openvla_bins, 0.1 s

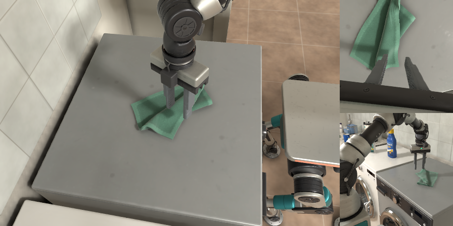R 23 -13 726, 3 60 80, 77 49 -40, 45. Camera 1516, -6 -57 -82

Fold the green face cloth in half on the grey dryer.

124 138 131 128 125 122 89
